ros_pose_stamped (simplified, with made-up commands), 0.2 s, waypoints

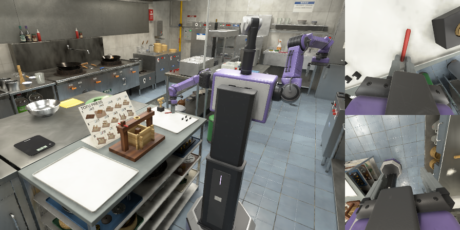R 528 -363 458, 0 0 -100, 0 -100 0, 94. L 327 650 17, -1 0 -100, 66 75 0, 18. Base. Camera -1225 -269 805, 78 46 -42, 52 -86 2
right_pose: {position: {x: 0.5283, y: -0.3631, z: 0.4580}, orientation: {x: 1.000, y: 0.000, z: 0.000, w: 0.000}}
right_gripper: {position: 0.0940}
left_pose: {position: {x: 0.3266, y: 0.6501, z: 0.0174}, orientation: {x: -0.351, y: -0.936, z: 0.000, w: 0.003}}
left_gripper: {position: 0.0178}
base: {forward: 0.0000, left: 0.0000, turn_left: 0.000}

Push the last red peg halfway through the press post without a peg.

right_pose: {position: {x: 0.5282, y: -0.3632, z: 0.4580}, orientation: {x: 1.000, y: 0.000, z: 0.000, w: 0.000}}
left_pose: {position: {x: 0.3266, y: 0.6501, z: 0.0175}, orientation: {x: -0.351, y: -0.936, z: 0.000, w: 0.003}}
left_gripper: {position: 0.0061}
base: {forward: 0.0001, left: 0.0000, turn_left: 0.000}
